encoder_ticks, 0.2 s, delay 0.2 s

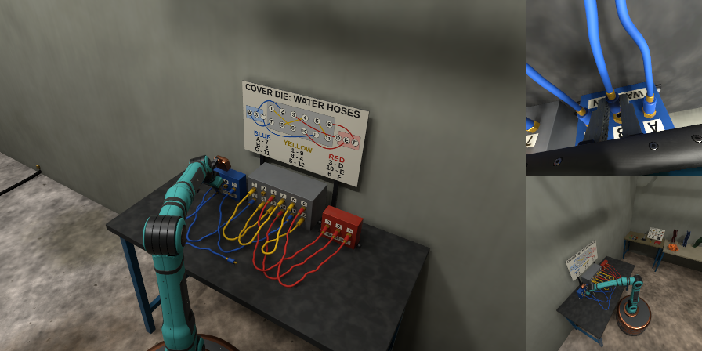R joints -10 -1 106 -18 51 38, 728 59 79, 44 -17 -88, 35 94 0, 17. Base. Camera -718 -495 1220, 80 19 -57, 22 -97 0
1938,2033,3256,1843,2633,2484,17,0,0,2048

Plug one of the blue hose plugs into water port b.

1941,2040,3250,1845,2632,2480,0,0,0,2048
